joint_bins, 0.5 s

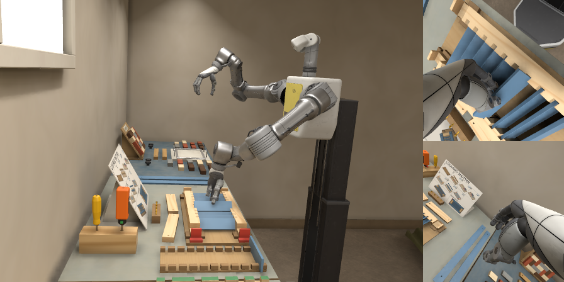R joints 40 77 -2 139 83 -96 50, 503 -323 1366, 0 1 -100, 98 21 0, 62, tips 12 12 134, 25 90 136, 6 89 136, -11 90 131. L joints 53 44 -90 117 42 -74 -7, 499 161 914, 26 60 -76, 4 78 63, 4, tips 17 -39 134, 25 -59 135, 7 -59 135, -11 -47 60. Torso joints 906. Base. Camera 748 1664 1475, -14 -97 -18, -99 14 6

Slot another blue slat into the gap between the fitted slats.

128 128 128 128 128 128 128 152 128 128 128 128 128 128 128 128 128 128 128 128 128 128 128 128 128 128 128 18 131 139 131 129 122 130 129 122 130 128 128 128 128 128 128 128
